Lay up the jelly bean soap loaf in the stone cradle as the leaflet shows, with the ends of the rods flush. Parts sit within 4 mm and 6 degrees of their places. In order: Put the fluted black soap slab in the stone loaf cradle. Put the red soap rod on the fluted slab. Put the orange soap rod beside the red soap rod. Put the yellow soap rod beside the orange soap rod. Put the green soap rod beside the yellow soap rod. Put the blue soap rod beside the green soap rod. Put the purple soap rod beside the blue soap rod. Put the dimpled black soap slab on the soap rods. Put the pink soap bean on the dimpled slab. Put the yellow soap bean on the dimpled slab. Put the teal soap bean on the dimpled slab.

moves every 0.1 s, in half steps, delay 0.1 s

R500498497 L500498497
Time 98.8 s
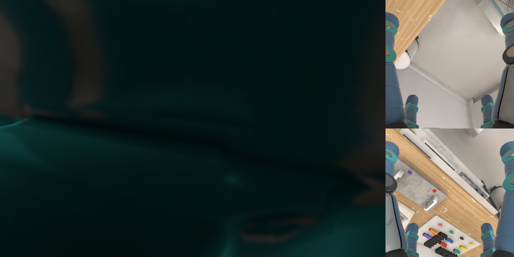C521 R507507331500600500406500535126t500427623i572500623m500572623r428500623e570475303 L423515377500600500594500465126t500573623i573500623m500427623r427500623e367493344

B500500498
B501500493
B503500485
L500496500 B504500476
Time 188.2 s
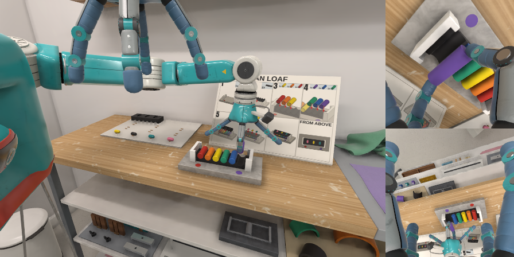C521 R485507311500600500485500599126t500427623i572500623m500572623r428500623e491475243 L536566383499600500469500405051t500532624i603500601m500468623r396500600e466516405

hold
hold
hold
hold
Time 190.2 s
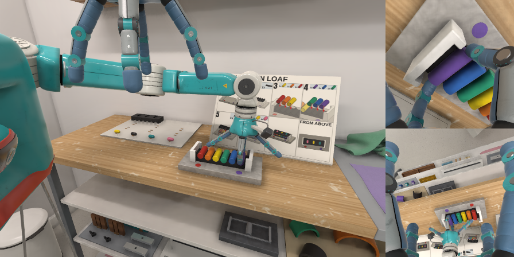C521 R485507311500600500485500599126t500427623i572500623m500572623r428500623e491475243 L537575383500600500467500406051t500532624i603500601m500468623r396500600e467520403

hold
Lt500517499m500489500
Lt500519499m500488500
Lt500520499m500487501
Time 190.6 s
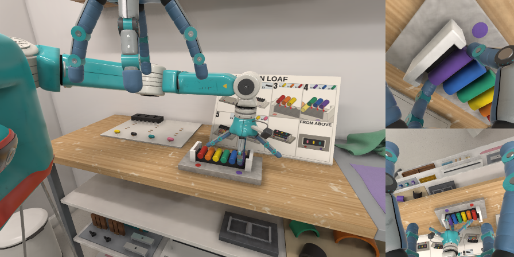C521 R485507311500600500485500599126t500427623i572500623m500572623r428500623e491475243 L536575383500600500467500406059t500538623i603500601m500466623r396500600e467520403

Lt500507500m500491500
Lt500497500m500497499
L498496499t500492500m500501499
Lt500493500
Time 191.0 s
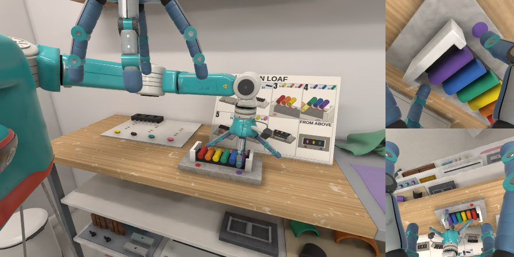C521 R485507311500600500485500599126t500427623i572500623m500572623r428500623e491475243 L536575383500600500466500406080t500549623i603500601m500455623r396500600e467521403

hold
hold
hold
L498472499t500513500i496500504m500484500r504500504
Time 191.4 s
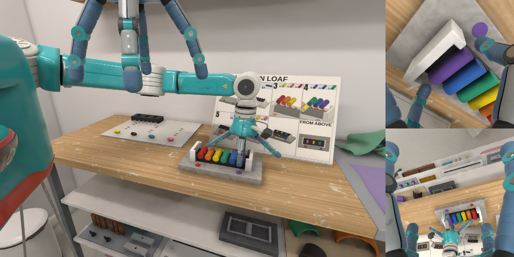C521 R485507311500600500485500599126t500427623i572500623m500572623r428500623e491475243 L536575383500600500466500406074t500544623i603500601m500456623r396500600e467521403

L495448504500498500500t500516500i487500510r512500510
L481434523500492500500i489500509e487482532
L463438545500486500500i491500506r509500506
L445462566500486500500i489500507r511500507
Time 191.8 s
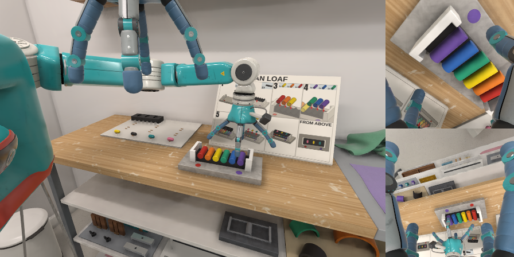C521 R485507311500600500485500599126t500427623i572500623m500572623r428500623e491475243 L534565386500600500470500405103t500558623i592500611m500442623r407500610e466517406

L432484577500488500500i488500508r512500508
L426498580500486500500i488500508r512500508
L426502580500484500500i488500508r512500508
L428502579499484502500i488500506r511500506
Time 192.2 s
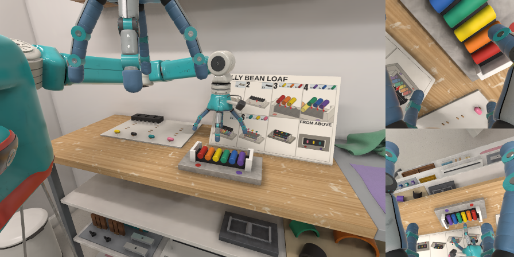C521 R485507311500600500485500599126t500427623i572500623m500572623r428500623e491475243 L521562400500600500479500402105t500559623i582500617m500441623r417500617e453517424

L431500583499484502500i488500504r511500504
L431500583499484502500i487500502r512500502
L428500584500484500500i488500500r512500501
L427500585500484500500t500499501i497500502m500505501r504500502
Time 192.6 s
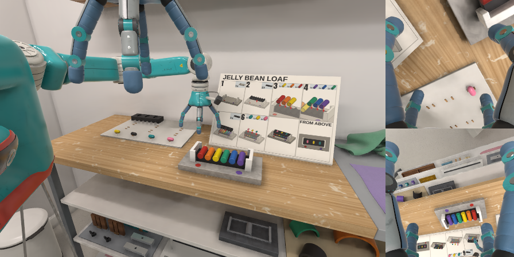C521 R485507311500600500485500599126t500427623i572500623m500572623r428500623e491475243 L504563421500600500493500400106t500560623i566500624m500441623r433500623e436515437

L427500588500482500500t500489501i487500504m500518501r515500504
L429500585500482500500t500501500i498500500m500502500r503500500
L432502581500482500500t500495501i482500500m500512500r517500501
L432500581500482500500t500506499i507500497m500490499r494500497
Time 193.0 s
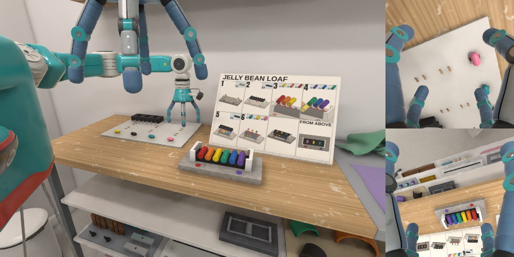C521 R485507311500600500485500599126t500427623i572500623m500572623r428500623e491475243 L488564439500600500506500400093t500555624i557500626m500450624r443500625e417510445

L429500585500484500500t500501500i504500499m500495500r497500499
L429500585500484500500t500504499i507500498m500489499r494500498
L430500580500482503500r498500499
L430498580500484503500
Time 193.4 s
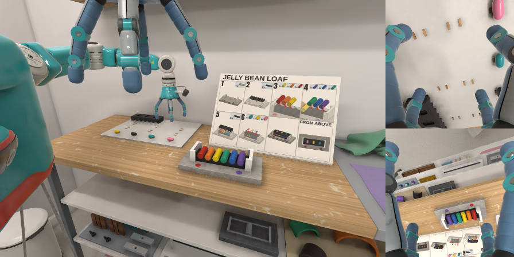C521 R485507311500600500485500599126t500427623i572500623m500572623r428500623e491475243 L472565458500600500519500402102t500558624i559500624m500443624r441500624e402502447

L428500584500484500500
L429500585500484500500
L428498586500484500500
L428502584500486500500
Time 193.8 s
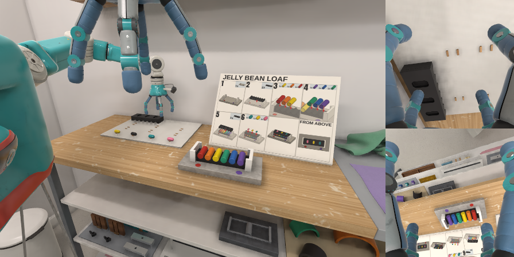C521 R485507311500600500485500599126t500427623i572500623m500572623r428500623e491475243 L457565476500600499531500405106t500559623i559500623m500441623r441500623e394495447

L430506580500488500500
L434512575500488500500
L437522568502488501500
L455530546502492501500
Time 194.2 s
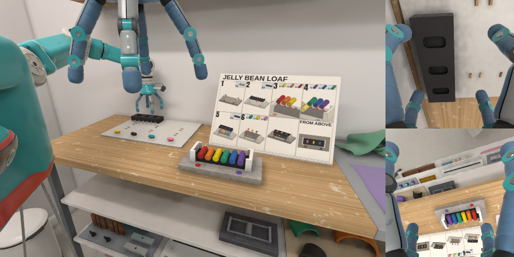C521 R485507311500600500485500599126t500427623i572500623m500572623r428500623e491475243 L443567491500600499539499408106t500559623i559500623m500440623r440500623e391493446

L474532526500496500500
L487518511
hold
hold
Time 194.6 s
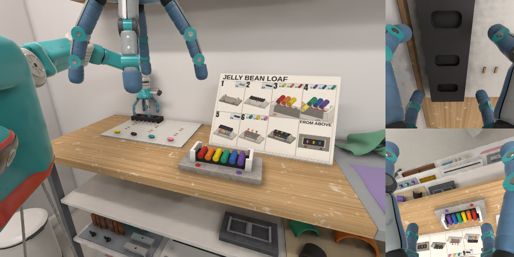C521 R485507311500600500485500599126t500427623i572500623m500572623r428500623e491475243 L436574498500600499543499410106t500559623i559500623m500440623r440500623e391497447

hold
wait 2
L501496498
hold
hold
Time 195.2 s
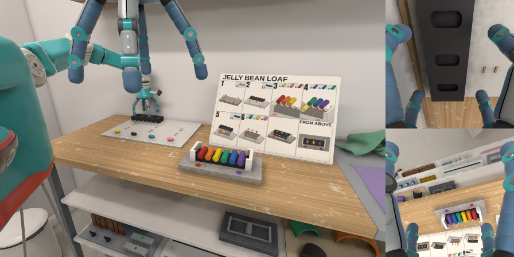C521 R485507311500600500485500599126t500427623i572500623m500572623r428500623e491475243 L437574498500600499543500410106t500559623i559500623m500440623r440500623e391497447

hold
L499504502
L499510502
L499512502
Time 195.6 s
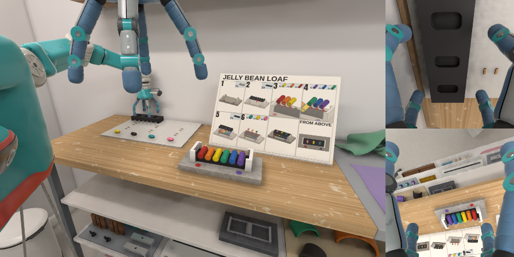C521 R485507311500600500485500599126t500427623i572500623m500572623r428500623e491475243 L437575498500600499543500410106t500559623i559500623m500440623r440500623e391498447

L497512500
L497512500
L497512500
L498512499
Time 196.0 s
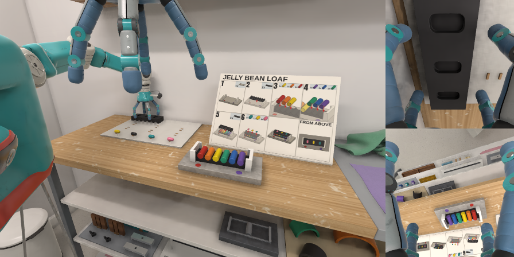C521 R485507311500600500485500599126t500427623i572500623m500572623r428500623e491475243 L437578498500600499543500410106t500559623i559500623m500440623r440500623e391500447

L498512499
L500506500
hold
hold
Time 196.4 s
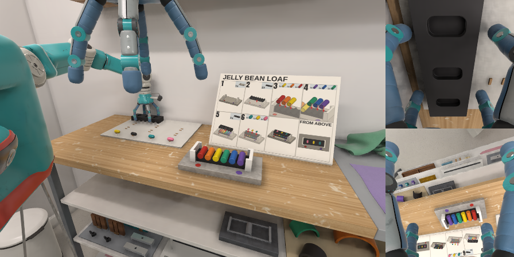C521 R485507311500600500485500599126t500427623i572500623m500572623r428500623e491475243 L437581498500600499543500410106t500559623i559500623m500440623r440500623e392502447

hold
Lt500489500i491500500m500509500r508500500
Lt500486500i488500500m500512500r511500500
Li488500500m500512500r511500500
Li489500500m500512500r511500500
Li501500500m500505500r504500500
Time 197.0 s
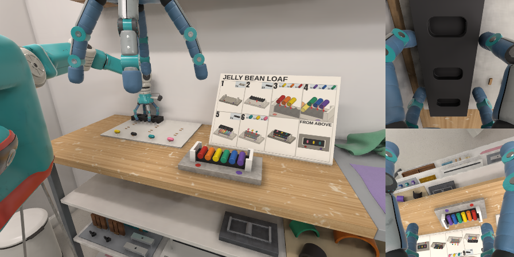C521 R485507311500600500485500599126t500427623i572500623m500572623r428500623e491475243 L437580498500600499543500410087t500549623i551500623m500448623r448500623e392502447

Lt500510500m500499500r505500500
Lt500499500i486500499m500513499r513500499
Lt500486499i469500494m500529494r528500494
Lt500473495i459500487m500540487r539500487
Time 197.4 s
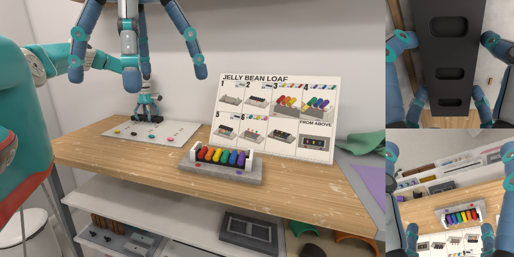C521 R485507311500600500485500599126t500427623i572500623m500572623r428500623e491475243 L437580498500600499543500410085t500551623i550500623m500452623r453500623e392502447

Li465500488r539500487
Lt500478496i466500489m500536488
L498484499t500480497i469500491m500534490r535500490
L498464499t500482497i471500492m500532491r533500491
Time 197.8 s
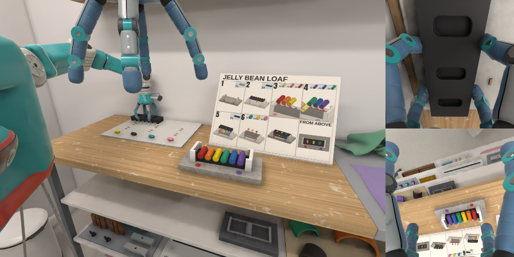C521 R485507311500600500485500599126t500427623i572500623m500572623r428500623e491475243 L437580498500600499543500410077t500547623i542500623m500457623r455500623e392502447

L507446490t500483498m499531492r532500492
L519434474i473500493m499530492r531500492
L535442454t500484498m499529492
L552460431
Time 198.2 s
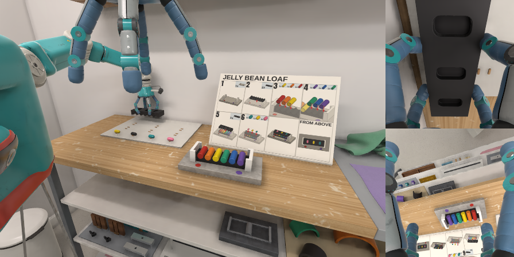C521 R485507311500600500485500599126t500427623i572500623m500572623r428500623e491475243 L440569495500600500543500410078t500547623i542500623m500456623r455500623e391495446

L561478418500498500500
L562486417t500483498m499530492
L561490415m499530492
L562490414m498530492
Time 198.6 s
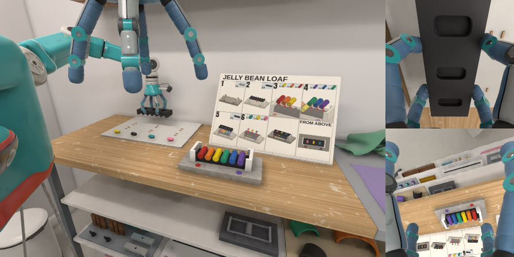C521 R485507311500600500485500599126t500427623i572500623m500572623r428500623e491475243 L453566477500600500544500410078t500547623i542500623m500456623r455500623e391492446

L563490412m498530492
L563490412m498530492
L564490411m498530492
L566490412m498530492
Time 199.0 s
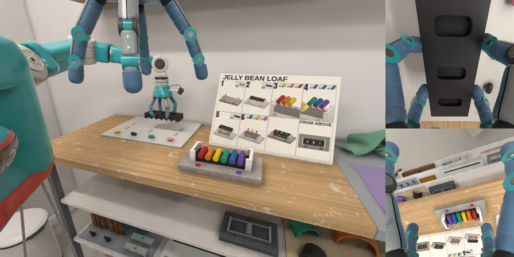C521 R485507311500600500485500599126t500427623i572500623m500572623r428500623e491475243 L468565458500600500544500410078t500547623i542500623m500456623r455500623e396497447

L565492413m498530492
L562492414m498530492
L562492414m498530492
L565494413m497530492
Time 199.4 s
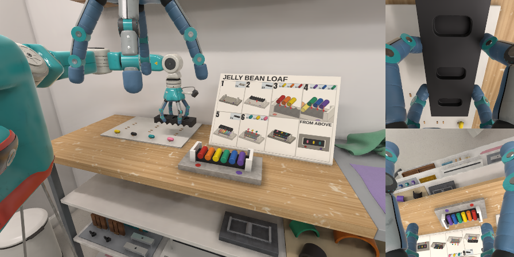C521 R485507311500600500485500599126t500427623i572500623m500572623r428500623e491475243 L482564439500600500544500410078t500547623i542500623m500456623r455500623e408507447

L563494415m497530492
L558492416498498499500m497530492
L558492416i473499493m497530492r531499492
L562492417i473499493m497529492r531499492
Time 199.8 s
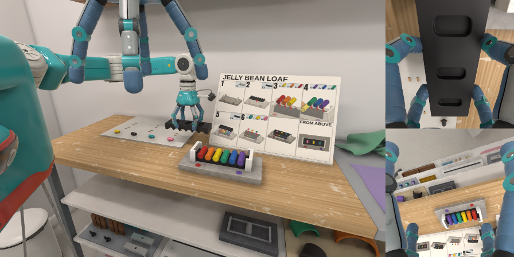C521 R485507311500600500485500599126t500427623i572500623m500572623r428500623e491475243 L496563421500600499545500411078t500547623i542500623m500456623r455500623e425515442

L565490413i473499493m497529492r531499492
L566488412i473499493m497529492r531499492
L563490412i473499493m496529492r531499492
L558496416i473499493m496529492r531499492
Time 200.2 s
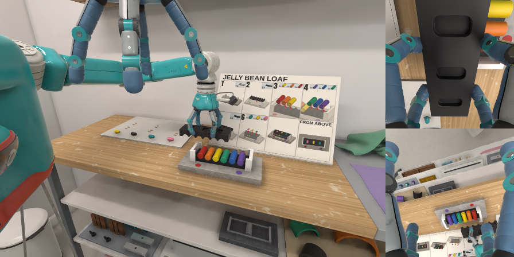C521 R485507311500600500485500599126t500427623i572500623m500572623r428500623e491475243 L510562405500600499545499411078t500547623i542500623m500456623r455500623e443518432

L548504429i473499493m496529492r531499492
L533512450i473499493m496529492r531499492
L517512473i473499493m496529492r531499492
L505504489i473499493m496529492r531499492
